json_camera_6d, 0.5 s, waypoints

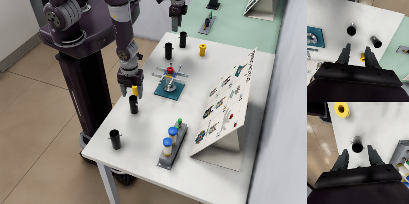R -87 -34 1143, 3 69 73, 98 13 -16, 58. L 117 -380 1371, 3 69 72, 40 -67 62, 44. Base. Camera 920, -3 -69 -73
{"right": {"position": [-0.087, -0.034, 1.143], "rotation": [0.202, -0.715, 0.669, 0.979, 0.126, -0.161], "gripper": 0.058}, "left": {"position": [0.117, -0.380, 1.371], "rotation": [-0.916, -0.274, 0.292, 0.400, -0.671, 0.624], "gripper": 0.044}, "base": [0.000, 0.000, 0.000]}

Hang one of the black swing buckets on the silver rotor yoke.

{"right": {"position": [-0.087, -0.015, 1.164], "rotation": [0.202, -0.715, 0.669, 0.979, 0.127, -0.161], "gripper": 0.058}, "left": {"position": [0.117, -0.380, 1.371], "rotation": [-0.916, -0.274, 0.292, 0.400, -0.671, 0.624], "gripper": 0.044}, "base": [0.000, 0.000, 0.000]}
